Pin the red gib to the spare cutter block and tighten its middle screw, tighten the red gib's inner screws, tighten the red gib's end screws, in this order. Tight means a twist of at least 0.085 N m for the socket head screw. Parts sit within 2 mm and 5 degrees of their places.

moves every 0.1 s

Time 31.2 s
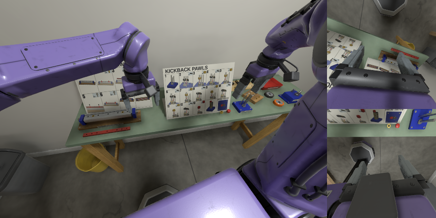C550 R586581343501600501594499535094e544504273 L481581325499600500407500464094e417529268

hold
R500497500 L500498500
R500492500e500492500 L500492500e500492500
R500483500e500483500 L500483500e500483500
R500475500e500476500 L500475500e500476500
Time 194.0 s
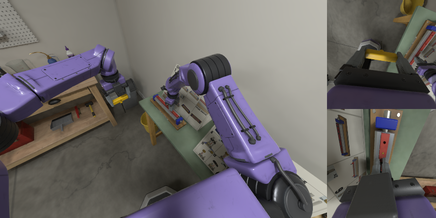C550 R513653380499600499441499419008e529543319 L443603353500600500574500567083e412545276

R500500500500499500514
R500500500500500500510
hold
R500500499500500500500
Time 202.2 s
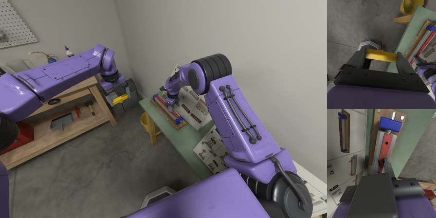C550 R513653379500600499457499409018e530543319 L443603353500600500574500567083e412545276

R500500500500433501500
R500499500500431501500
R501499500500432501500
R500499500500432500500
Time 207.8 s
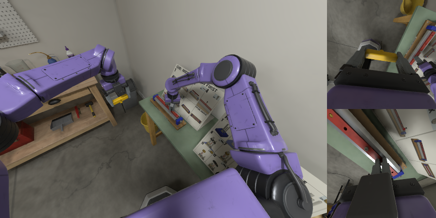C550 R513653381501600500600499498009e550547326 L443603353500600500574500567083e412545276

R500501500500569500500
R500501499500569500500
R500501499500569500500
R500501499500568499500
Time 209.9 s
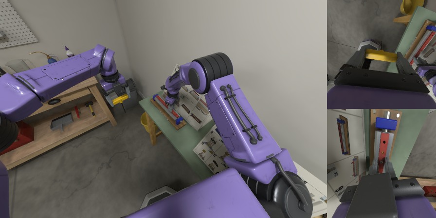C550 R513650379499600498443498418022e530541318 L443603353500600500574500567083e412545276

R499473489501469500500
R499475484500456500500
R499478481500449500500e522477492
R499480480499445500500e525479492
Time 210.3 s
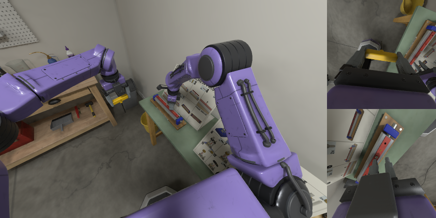C550 R513641375500600499489499401022e535532315 L443603353500600500574500567083e412545276

R499480480499444500500e526481492
R500480479500444500500e526482492
R499480479500444500500e528483492
R499480479500444500500e529486493
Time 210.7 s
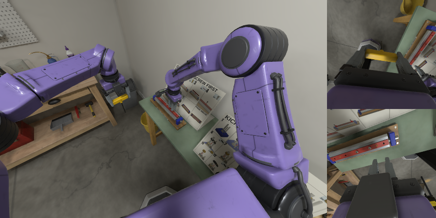C550 R513633367500600500558500419022e545525311 L443603353500600500574500567083e412545276

R499480480499444500500e529490494
R499481481499446500500e529492494
R499483482500450500500e527495495
R499487485500460500500e522497496
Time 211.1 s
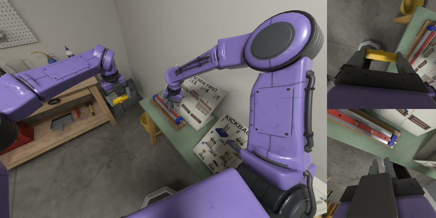C550 R512626361500600500597500476022e556521309 L443603353500600500574500567083e412545276

R499491489500472500500e516499498
R500496494499485499500
R500498497
R500500499500499500500
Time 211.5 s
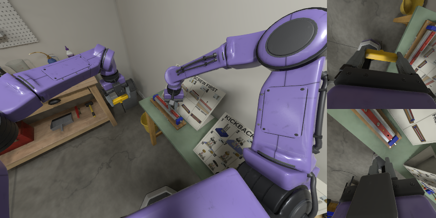C550 R512624358501600500600499502022e560521308 L443603353500600500574500567083e412545276

hold
hold
hold
B495500495
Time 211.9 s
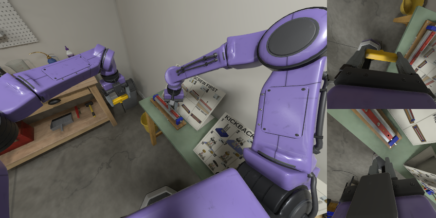C550 R512624358500600500600500502022e560521308 L443603353500600500574500567083e412545276

B487500488
B477500479
R503498497500500500500 B468501470
R504498496 L504497496 B460501461
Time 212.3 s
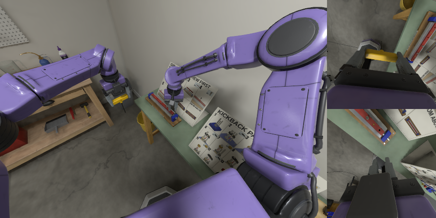C550 R512624357501600500600499502022e563521304 L444604352500600499574500567083e414545274

B452502454
B445503448
B440503443
R501498498 L501498498 B436504441
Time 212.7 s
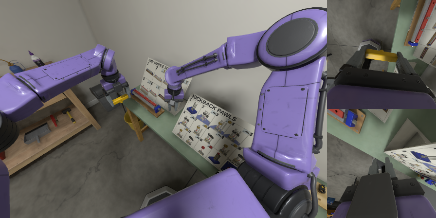C550 R512624358501600500600499502022e560521307 L444603353500600500574500567083e412545276

B432504437
B429504435
B428504435
B429504434
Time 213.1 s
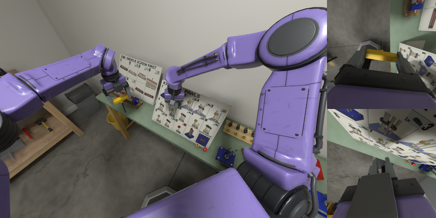C550 R512624358501600500600499502022e560521308 L444603353500600500574500567083e412545276

B432504436
B435504439
B439504444
B445503450
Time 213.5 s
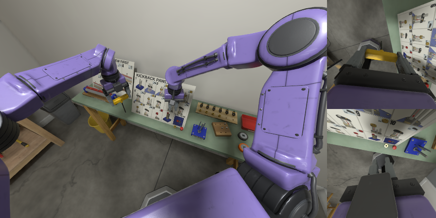C550 R512624358501600500600499502022e563521304 L444603353500600500574500567083e414545276

B452503457
B459502463
R497501502 L497501501 B468502471
B477501480
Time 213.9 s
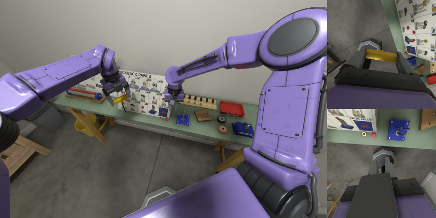C550 R512623358500600500600500502022e559521309 L443603353500600500574500567083e412545277

B486501488
R497501502 L497502502
hold
hold
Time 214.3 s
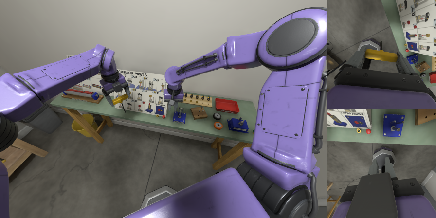C550 R512624358501600500600499502022e560521309 L443603353500600500574500567083e412545277

hold
hold
hold
hold
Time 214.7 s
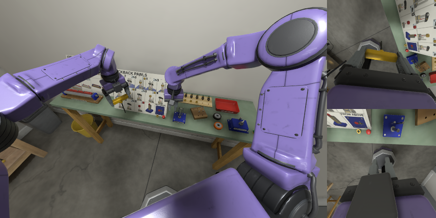C550 R512624358501600500600499502022e560521308 L443603353500600500574500567083e412545276

hold
hold
hold
hold
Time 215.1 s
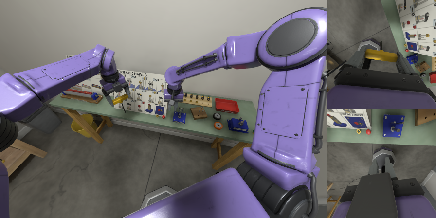C550 R512624358501600500600499502022e560521308 L443603353500600500574500567083e412545276

R509503498
R519507498500499500500
R534514496500497500500
R546520495500496500500
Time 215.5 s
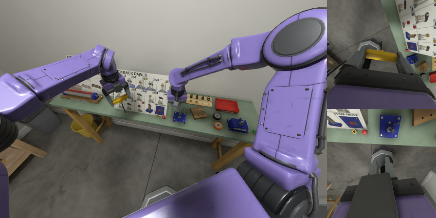C550 R519626357501600500600499503022e564521308 L443603353500600500574500567083e412545276

R555524493500496500500e535506497
R559526492500496500500e538508496
R561527492500495500500e538510495
R560526495500495500500e536512495
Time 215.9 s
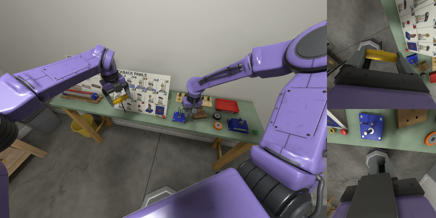C550 R537634355500600500600500508022e577524306 L443603353500600500574500567083e412545276

R557524505500496499500e533517498
R553521519500496499500
R543516537500497499500
R532511552500498499500
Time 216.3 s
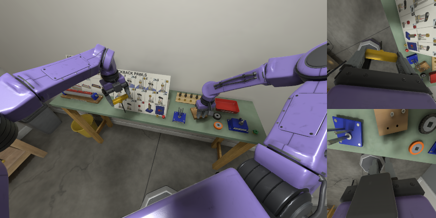C550 R557643359500600500599500514022e589531307 L443603353500600500574500567083e412545276

R521509561500498499500
R515510561
R510521550
R507531536
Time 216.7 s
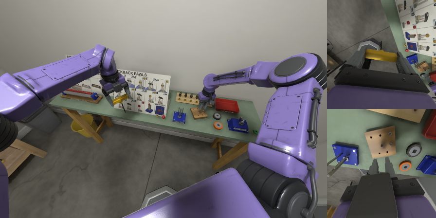C550 R566648382501600499599499516022e586544317 L443603353500600500574500567083e412545276

R503534519
R499527508e495520510
R497515501
hold
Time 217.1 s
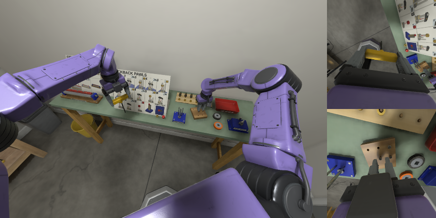C550 R567659387501600499599499516022e583553322 L443603353500600500574500567083e412545276

hold
R499500500
hold
hold
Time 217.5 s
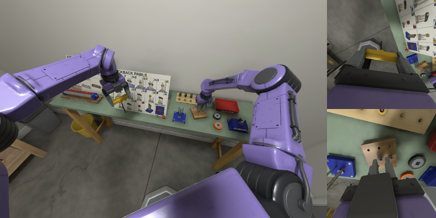C550 R567660387501600500599499516022e584553322 L443603353500600500574500567083e412545276

Re510506497
Re518513495
Re523519494
Re521518493
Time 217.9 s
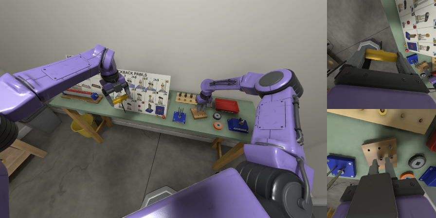C550 R567659387501600500599499516022e589557321 L443603353500600500574500567083e412545276

Re520520493
Re518521493
Re516520493
hold
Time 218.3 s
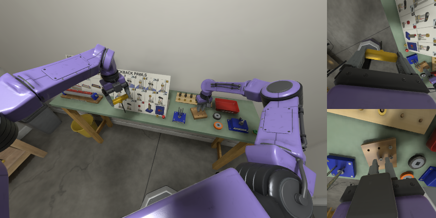C550 R567659387501600500599499516022e595564319 L443603353500600500574500567083e412545276

hold
hold
hold
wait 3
R499502501
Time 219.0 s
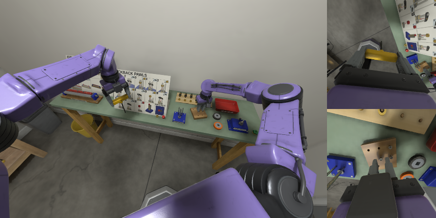C550 R567660387501600500599499516022e596566318 L443603353500600500574500567083e412545276

R499504501
R499507501
R499509500
R499509500
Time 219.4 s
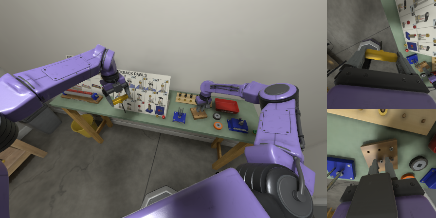C550 R567663387501600500599499516022e595567319 L443603353500600500574500567083e412545276

R500507500
hold
hold
R500500500
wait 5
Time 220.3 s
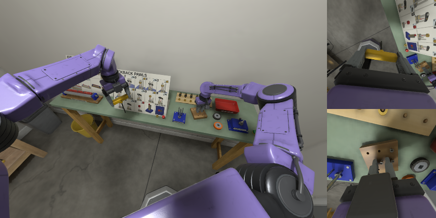C550 R567664387501600500599499516022e594568320 L443603353500600500574500567083e412545276

R500499500500500500478
hold
hold
hold
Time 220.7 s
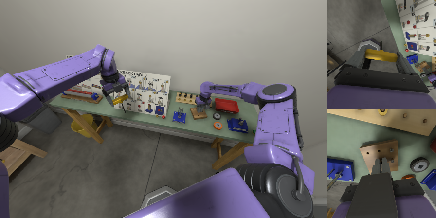C550 R567664387501600500599499516008e594567320 L443603353500600500574500567083e412545276

R500495499
R500486499
R499474497500499500500e511492491
R497462492500497500500
